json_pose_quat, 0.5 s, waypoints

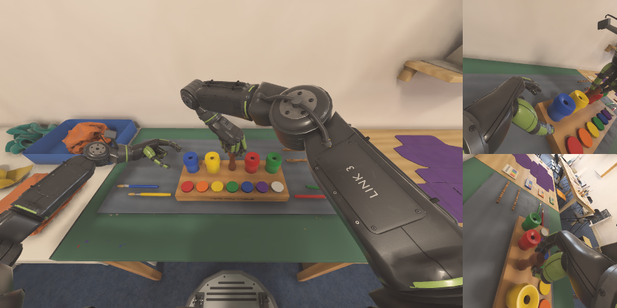R 503 0 146, -2 0 -100, -33 -94 0, 28, tips 15 26 124, 24 69 125, 7 68 125, -10 40 63, -21 39 57. L 518 230 100, -16 -86 -49, -98 18 1, 79, tips 15 1 125, 24 -93 126, 6 -93 126, -10 -40 66, -21 -39 60. Base. Head 0 45. Camera 105 3 531, 71 0 -71, 0 -100 0
{"right": {"position": [0.503, 0.000, 0.146], "rotation": [0.000, 0.986, -0.167, -0.011], "gripper": 0.028, "thumb": [0.015, 0.026, 0.124], "index": [0.024, 0.069, 0.125], "middle": [0.007, 0.068, 0.125], "ring": [-0.010, 0.040, 0.063], "little": [-0.021, 0.039, 0.057]}, "left": {"position": [0.518, 0.230, 0.100], "rotation": [0.390, 0.555, -0.662, 0.319], "gripper": 0.079, "thumb": [0.015, 0.001, 0.125], "index": [0.024, -0.093, 0.126], "middle": [0.006, -0.093, 0.126], "ring": [-0.010, -0.040, 0.066], "little": [-0.021, -0.039, 0.060]}, "base": [0.000, 0.000, 0.000], "head": [0.000, 0.785]}

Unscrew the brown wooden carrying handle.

{"right": {"position": [0.503, -0.002, 0.147], "rotation": [-0.002, 0.979, 0.205, -0.008], "gripper": 0.012, "thumb": [0.016, 0.038, 0.121], "index": [0.023, 0.062, 0.124], "middle": [0.006, 0.061, 0.123], "ring": [-0.010, 0.040, 0.059], "little": [-0.020, 0.040, 0.054]}, "left": {"position": [0.518, 0.229, 0.100], "middle": [0.006, -0.094, 0.126]}}
